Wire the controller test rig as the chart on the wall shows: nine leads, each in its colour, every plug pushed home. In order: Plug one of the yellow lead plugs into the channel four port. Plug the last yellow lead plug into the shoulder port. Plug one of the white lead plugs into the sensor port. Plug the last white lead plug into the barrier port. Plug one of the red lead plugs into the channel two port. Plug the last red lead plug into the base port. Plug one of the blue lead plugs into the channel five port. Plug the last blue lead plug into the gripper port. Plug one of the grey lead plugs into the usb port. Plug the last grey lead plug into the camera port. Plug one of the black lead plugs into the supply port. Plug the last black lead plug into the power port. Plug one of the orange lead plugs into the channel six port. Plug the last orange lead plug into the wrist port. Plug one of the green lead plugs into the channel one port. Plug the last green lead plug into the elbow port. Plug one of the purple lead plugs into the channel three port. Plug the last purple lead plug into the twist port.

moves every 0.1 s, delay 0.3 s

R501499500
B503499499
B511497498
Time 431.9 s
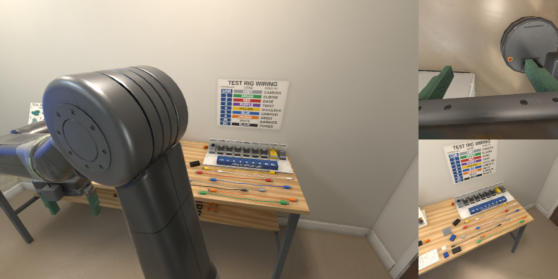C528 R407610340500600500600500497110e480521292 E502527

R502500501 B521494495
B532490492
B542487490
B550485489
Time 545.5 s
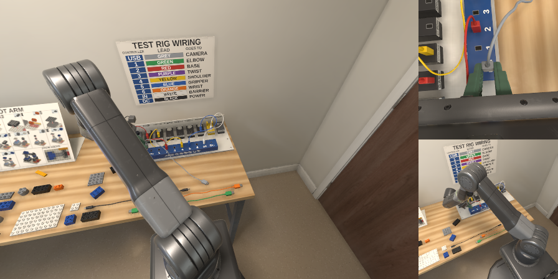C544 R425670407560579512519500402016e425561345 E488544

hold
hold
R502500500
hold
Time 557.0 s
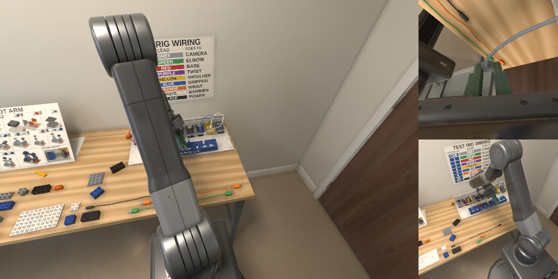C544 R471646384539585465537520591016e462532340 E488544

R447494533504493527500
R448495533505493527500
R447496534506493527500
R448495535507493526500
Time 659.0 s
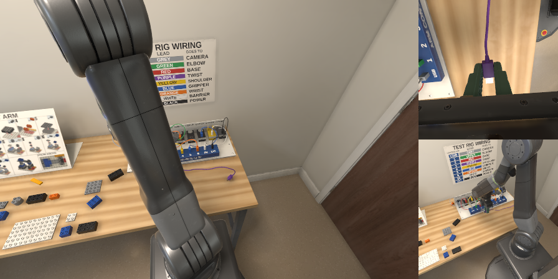C544 R446657357502600495520495402016e462520314 E488544

R469557494
R475544495
R482529498
R489516500
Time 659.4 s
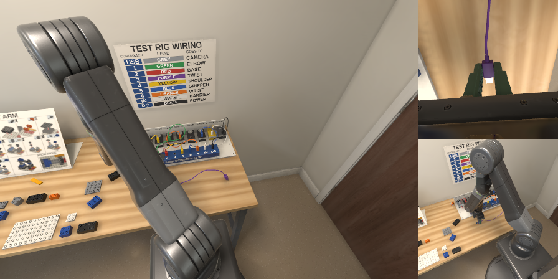C544 R432682354502600495520494402016e439536328 E488544

R493509500
hold
R498502500
hold
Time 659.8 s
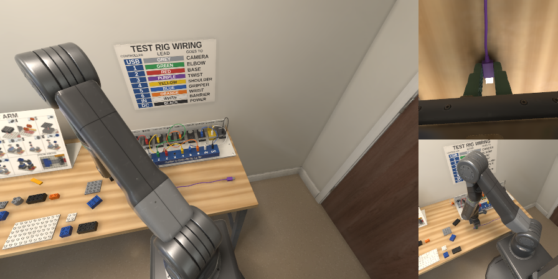C544 R426691354502600495520495402016e430543331 E488544

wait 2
R499502500500500501515
R499502500500500500509
R500502500
hold
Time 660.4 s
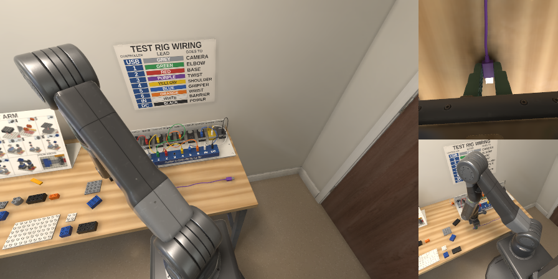C544 R425691354501600495520495402016e430543331 E488544

hold
hold
hold
hold
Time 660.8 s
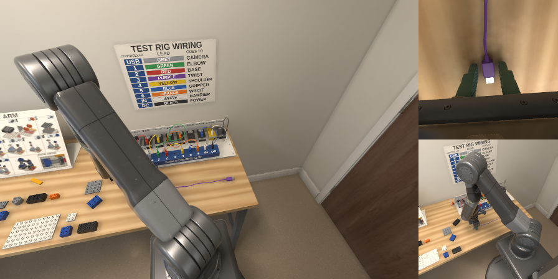C544 R425691354502600495520495402025e430544331 E488544

R500495500500500501500
R500487499
R500483499499500507500
R501485499497500517500
R501487499496501523500
R500489500496501525500
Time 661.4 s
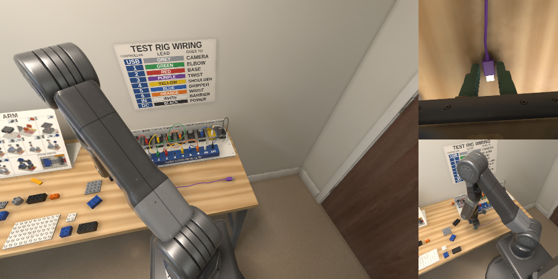C544 R425689354501600495520495402025e431542330 E488544

R499492499496501526500
R499492499496500528500
R499492499495500531500
R499491500495501533500
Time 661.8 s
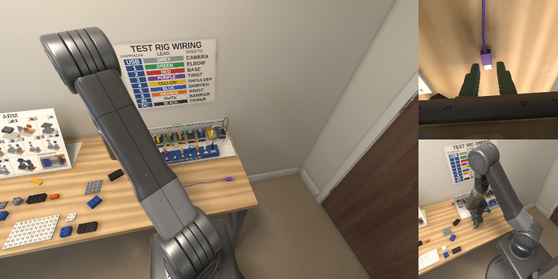C544 R425683353468594490520497402025e449537339 E488544

R499492501496501528500
R500494501497500519500
R500497499498500509500
hold
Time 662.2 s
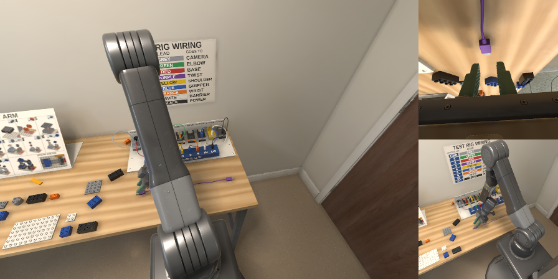C544 R424680353431571486520499402025e464545356 E488544

R500500499500500501500
hold
hold
R501511499500498500500
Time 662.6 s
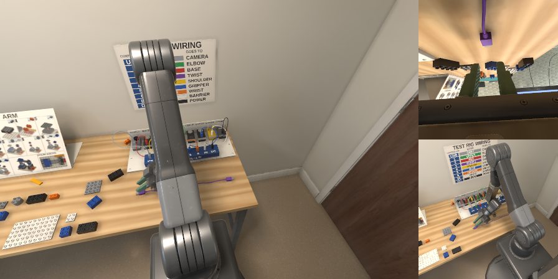C544 R424679353423562484520500402025e467548360 E488544

R501521499500496500500
R501520499500496500500
R501514499
R500510499
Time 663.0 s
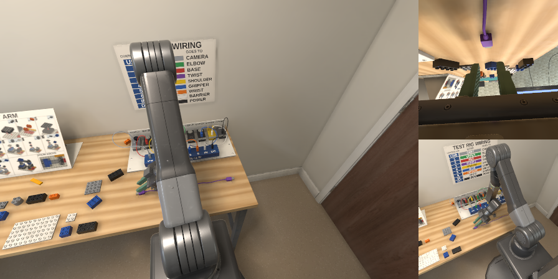C544 R424681354423562484521500402025e467550362 E488544

R500508499
hold
R501501499
hold
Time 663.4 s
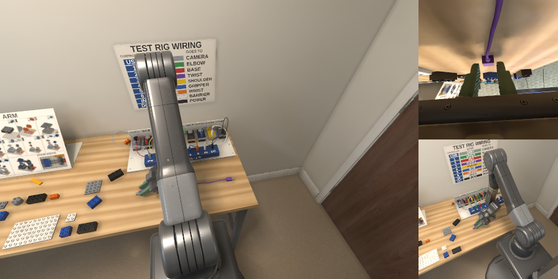C544 R424688354423561481524500403025e466558367 E488544

R501500499500499500475
hold
R500499499500500500500
hold
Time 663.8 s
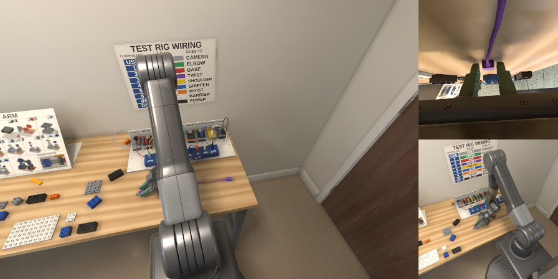C544 R424689353424562480525500403025e466559368 E488544

hold
R500500499
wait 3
R500487500
R501474502501500499500
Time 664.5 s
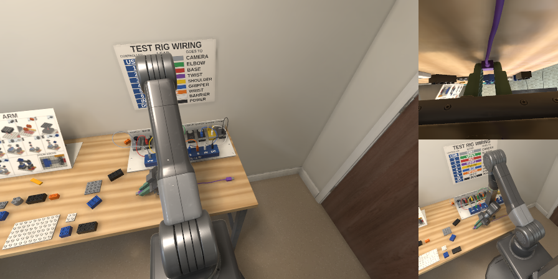C544 R424689353424562480525500403016e465559368 E488544

R506463506502500492500
R512459512503500484500
R518466520505500476500
R523477527506500469500
R526485533507501466500
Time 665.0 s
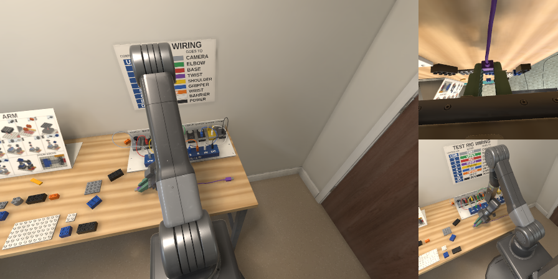C544 R426678355429568481525499403016e466541352 E488544

R526489536509501465500
R525493535509501465500
R523494535509501465500
R523493536510501465500
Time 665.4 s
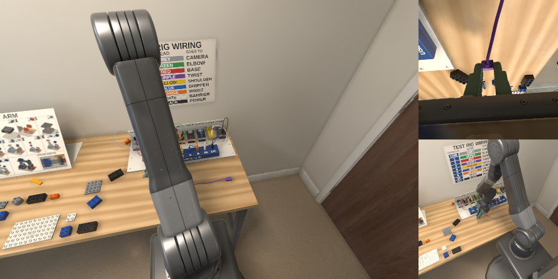C544 R436668367464593488524497403016e461529334 E488544

R524492536510501465500
R524494536510501465500
R522499536509500466500
R518509537508500471500
